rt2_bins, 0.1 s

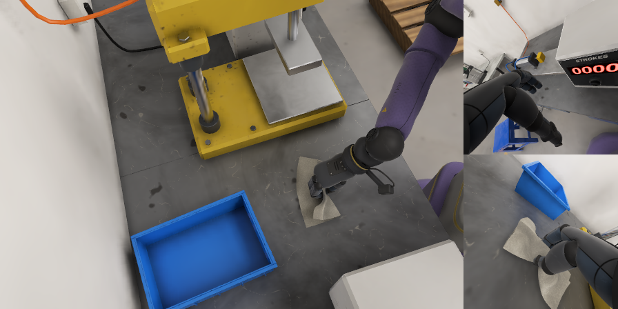R 269 -463 19, 0 -2 -100, 58 -81 2, 0, tips 17 38 104, 26 47 106, 7 47 106. L 353 -42 226, -8 0 -100, -100 0 8, 83, tips 17 11 104, 26 -92 107, 7 -92 107. Camera 618 -421 868, -35 -30 -89, -48 87 -11

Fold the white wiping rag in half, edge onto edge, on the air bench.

0 128 127 128 122 124 125 254 126 121 135 128 133 132 128 131 130 128 128 128 128 128 128 0 128 128 128 128 128 128 128 128 128
